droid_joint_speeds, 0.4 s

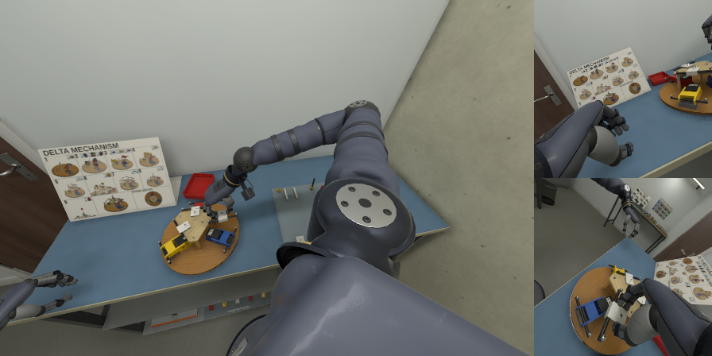R joints 87 81 -108 125 83 -36 -9, 412 -257 148, 0 1 -100, 62 78 0, 25, tips 15 27 124, 24 66 125, 6 67 125, -10 42 56, -22 42 51. L joints 36 31 -31 73 90 -56 -39, 612 143 102, 0 -47 -88, -68 65 -34, 20, tips 15 -30 124, 21 -64 126, 4 -64 125, -12 -65 122, -27 -67 110. Torso joints 800. Base. Head -55 46. Camera 95 -67 663, 40 -57 -72, -82 -57 0

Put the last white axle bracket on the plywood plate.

[-0.03, -0.30, 0.12, -0.31, 0.75, -0.21, -1.07, 0.89, 0.000, 0.000, 0.000, 0.000, 0.000, 0.000, 0.000, 0.000, 0.000, 0.000, 0.000, 0.000, 0.000, 0.000, 0.000, 0.00, 0.00, 0.00, 0.01, 0.00, 0.00, 0.01, 0.80, 0.000, 0.000, 0.000, 0.000, 0.000, 0.000, 0.000, 0.000, 0.000, 0.000, 0.000, 0.000, 0.000, 0.000, 0.000, 0.000, 0.000, 0.000, 0.000, 0.00, 0.00]
